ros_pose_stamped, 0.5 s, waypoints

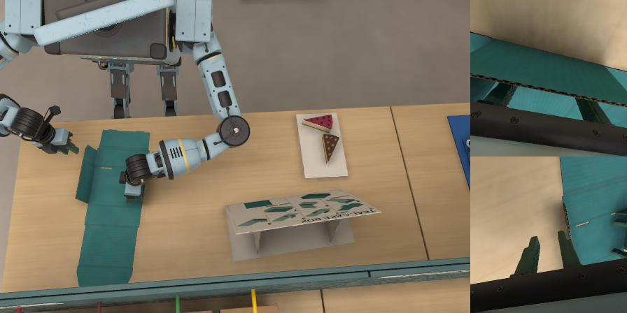R 392 -168 821, 1 28 -96, 1 96 28, 30. L 495 33 757, 0 -31 -95, 100 -1 0, 85. Base. Camera 904 338 2090, -37 4 -93, -2 100 5
right_pose: {position: {x: 0.3922, y: -0.1679, z: 0.8212}, orientation: {x: 0.005, y: 0.990, z: 0.140, w: 0.002}}
right_gripper: {position: 0.0300}
left_pose: {position: {x: 0.4950, y: 0.0334, z: 0.7570}, orientation: {x: 0.702, y: 0.695, z: -0.110, w: 0.109}}
left_gripper: {position: 0.0854}
base: {forward: 0.0000, left: 0.0000, turn_left: 0.000}

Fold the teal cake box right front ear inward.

right_pose: {position: {x: 0.3753, y: -0.1597, z: 0.7729}, orientation: {x: 0.006, y: 0.992, z: 0.127, w: 0.002}}
left_pose: {position: {x: 0.4956, y: 0.0319, z: 0.7449}, orientation: {x: 0.701, y: 0.696, z: -0.110, w: 0.109}}
left_gripper: {position: 0.0855}
base: {forward: -0.0001, left: -0.0001, turn_left: 0.000}
